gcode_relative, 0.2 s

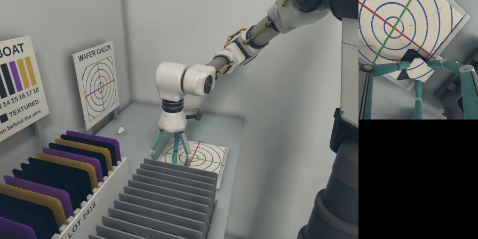R 326 -318 833, 0 1 -100, 41 91 1, 43, tips 0 -26 198, 24 15 199, -24 14 199. Base. Camera 458 304 1337, -21 -86 -47, -97 23 1

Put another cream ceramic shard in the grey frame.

G91 G1 X1.0 Y-0.5 Z-6.3 A-0.4 B0.2 C0.0 S28.0
